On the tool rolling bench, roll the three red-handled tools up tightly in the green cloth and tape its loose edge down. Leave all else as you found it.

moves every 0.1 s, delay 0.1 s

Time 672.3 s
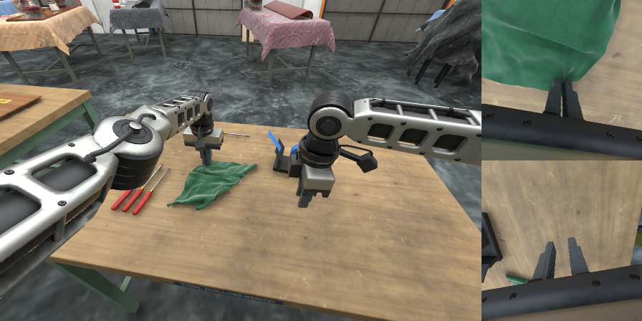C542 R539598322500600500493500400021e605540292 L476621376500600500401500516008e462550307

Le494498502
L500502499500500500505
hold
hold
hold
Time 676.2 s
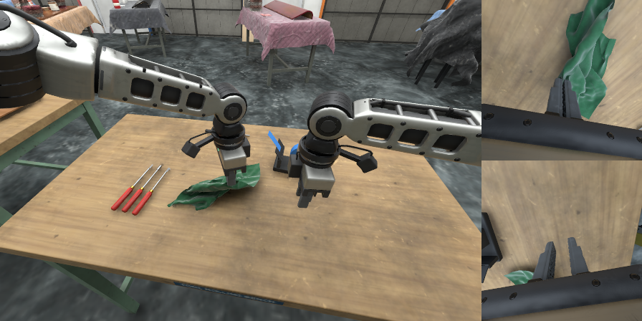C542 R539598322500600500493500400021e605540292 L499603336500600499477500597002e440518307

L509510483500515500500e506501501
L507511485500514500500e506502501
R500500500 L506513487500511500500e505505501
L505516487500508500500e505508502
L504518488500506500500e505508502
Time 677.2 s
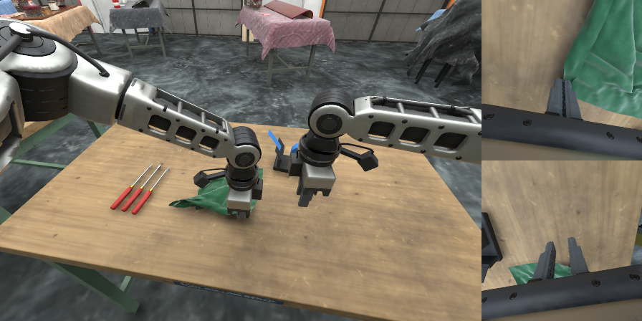C542 R539597322500600500493500400021e605540292 L505616323500600500512500599002e445523308

hold
hold
hold
L501504499
L501507499
L500507499
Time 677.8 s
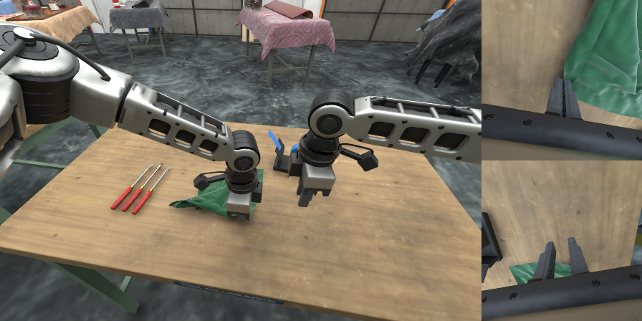C542 R539597322500600500493500400021e605540292 L505618322501600500512500599002e445524309

L500505499500500501514
L500503499500500501507
hold
hold
L500499500500500499507
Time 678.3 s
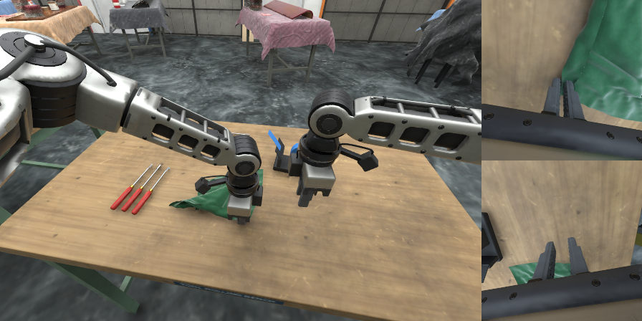C542 R539597322500600500493500400021e605540292 L505619322500600500512500599007e446525309

hold
L500499501
L500493500500500500503
L499486500500500500506
L496482499
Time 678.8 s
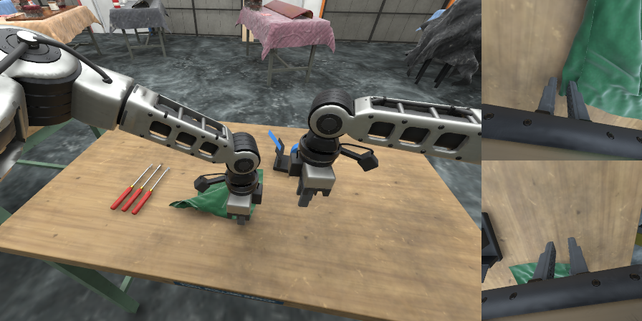C542 R539597322500600500493500400021e605540292 L505616322501600500512500599020e445523308

L494482499
L491486500500498500500e492488497
R499500500500500500504 L486492502500497501500
R497501500 L479495503500496501500
R493503500500500500497 L473496504500496500504
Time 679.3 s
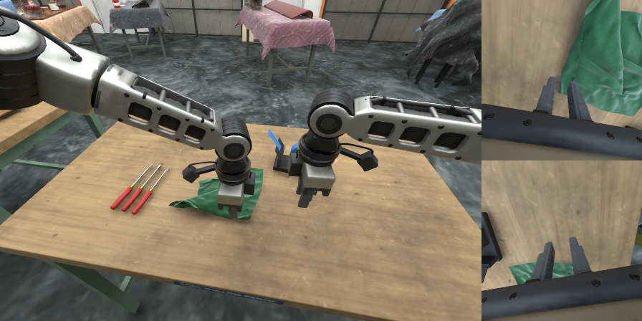C542 R538597322500600500493500400025e604540292 L498609322500600500508500600020e438518307

R488505500 L467497505499496500500
R484506501 L463497507499496500500e470494491
R482507501 L461497508500496500500e467497489
R480507500 L460497508500496500500e462506488
R479507499 L460498508500495500500e464508486
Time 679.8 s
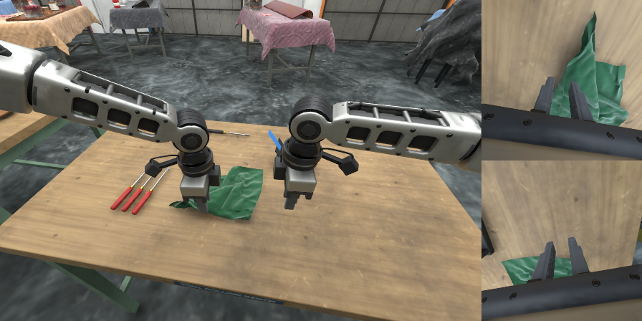C542 R530601322500600500493500400022e597542296 L478608326500600500500500600024e419518301

R478507499501500500505 L462498508500496500500
R480507499 L466498507500496501503e474506486
R483506500500501500497 L472498506500496501500e477509487
R487505500 L480499505500496500497
R491503500500500500500 L487500503500496500500
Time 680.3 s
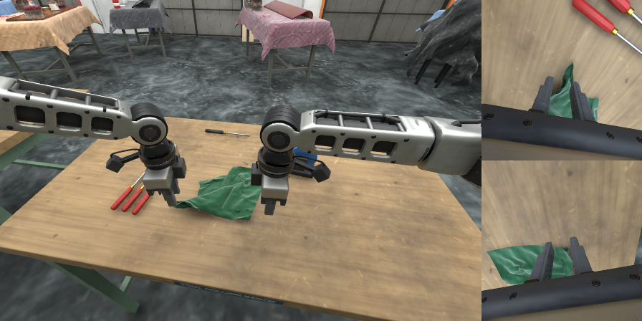C542 R520604322500600500492500400024e588544300 L461607329501600500492500600024e406521293

R496501500 L494499501
R499501500
hold
hold
hold
R493506513 L499506502
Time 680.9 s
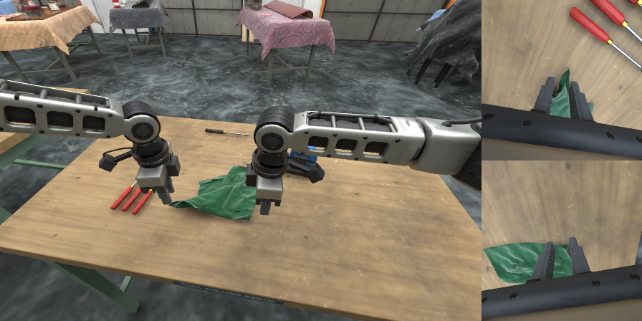C542 R518605322500600500492500400024e587545300 L459606329500600500491500600024e405521293

R486512525500500500503 L497512504500501500500
R484515526 L496515504
R487514523500500500496 L497513504500501500500
R490513517 L498511502500502500500
R492513511e487503502 L498510502
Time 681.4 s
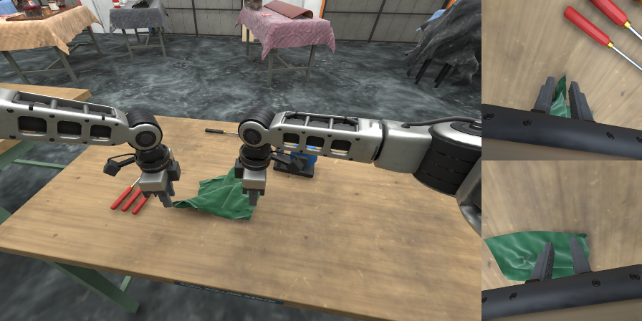C542 R511612334500600499492499400022e576548303 L458613331500600500493500600024e406525294

R494513506 L499510502
R495513504 L500510501
R497512502 L501509501
R498509500 L500508500
R499505499 L500507500
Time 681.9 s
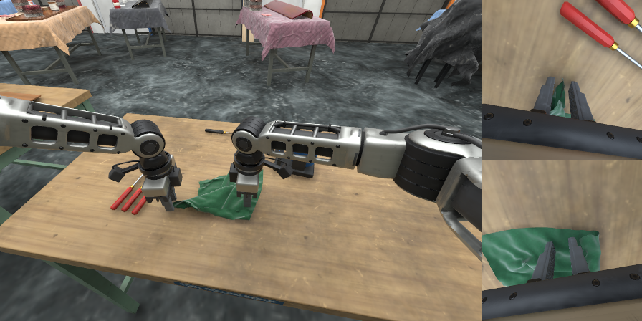C542 R509619336500600500492500400022e572551303 L457619332500600499493501600024e407528295

R499502497 L500506500
R499500494 L500504500
R499500492
R499500490
R499500489
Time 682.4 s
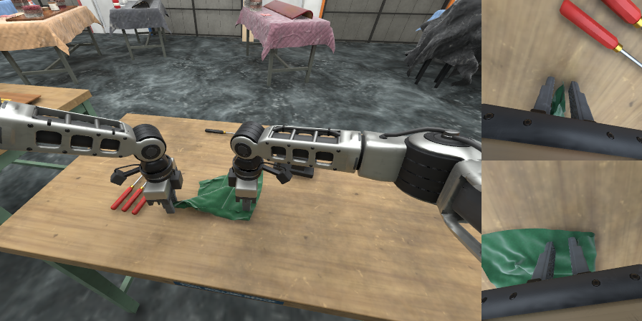C542 R508619332500600500492500400022e573552303 L457620332500600500493500600024e407529295

R498500488
R498500486
R498501486
R499501487
R499501487
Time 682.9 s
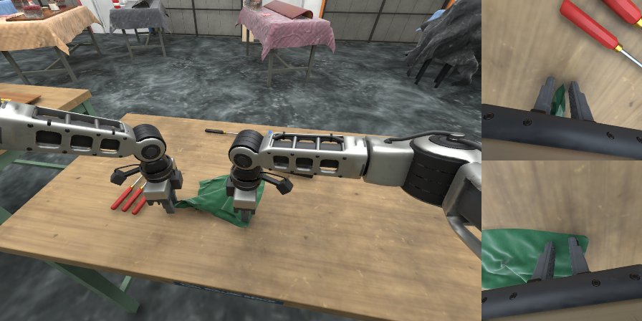C542 R507619325500600500492500400022e575553302 L457620332500600500493500600024e407529295

R498501488
R498500490
R499500492
R500500495
R500500497
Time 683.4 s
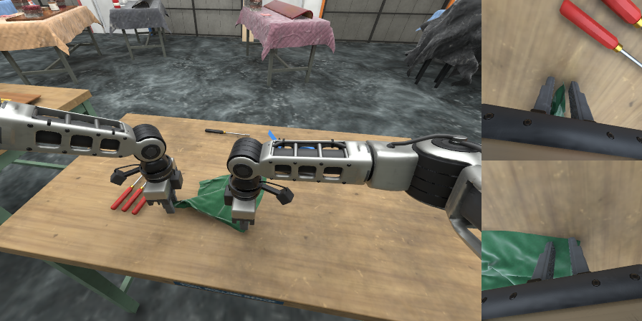C542 R507620320500600500492500400022e576553302 L457620332500600500493500600024e407529295

hold
R500500499
hold
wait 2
R499501500 L501500500
R499502500
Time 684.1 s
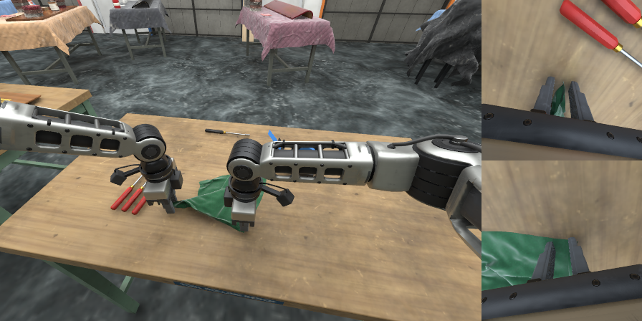C542 R507620319500600500492500400022e576553302 L457620332500600500493500600024e407529295

L502501500
R500502500
R500502500500500500496 L502501500500501500496
hold
hold
